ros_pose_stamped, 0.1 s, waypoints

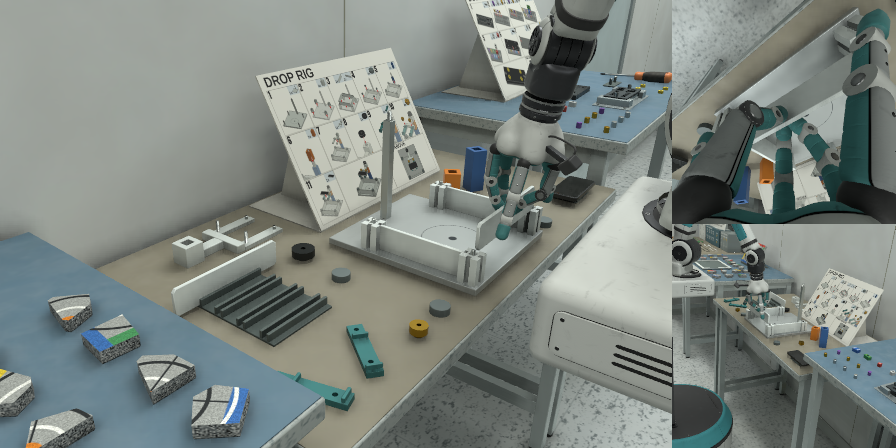R 352 -203 103, 17 1 -99, 99 0 17, 2, tips 0 -7 145, 97 -32 142, 6 9 148, -6 8 148, -89 -29 145. Base. Camera 36 642 471, 56 -71 -42, -79 -62 0
pose: {position: {x: 0.3522, y: -0.2029, z: 0.1031}, orientation: {x: 0.704, y: 0.704, z: 0.065, w: 0.056}}
gripper: {position: 0.0024}
thumb: {thumb_x: 0.0000, thumb_y: -0.0071, thumb_z: 0.1448}
index: {index_x: 0.0972, index_y: -0.0319, index_z: 0.1418}
middle: {middle_x: 0.0057, middle_y: 0.0086, middle_z: 0.1479}
ring: {ring_x: -0.0061, ring_y: 0.0082, ring_z: 0.1480}
little: {little_x: -0.0890, little_y: -0.0293, little_z: 0.1447}
base: {forward: 0.0000, left: 0.0000, turn_left: 0.000}

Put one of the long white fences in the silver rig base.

pose: {position: {x: 0.3524, y: -0.2010, z: 0.0996}, orientation: {x: 0.703, y: 0.705, z: 0.065, w: 0.057}}
gripper: {position: 0.0133}
thumb: {thumb_x: 0.0000, thumb_y: 0.0165, thumb_z: 0.1262}
index: {index_x: 0.0997, index_y: -0.0328, index_z: 0.1397}
middle: {middle_x: -0.0064, middle_y: -0.0106, middle_z: 0.1337}
ring: {ring_x: 0.0059, ring_y: -0.0118, ring_z: 0.1329}
little: {little_x: -0.0886, little_y: -0.0291, little_z: 0.1449}
base: {forward: -0.0002, left: -0.0002, turn_left: 0.000}
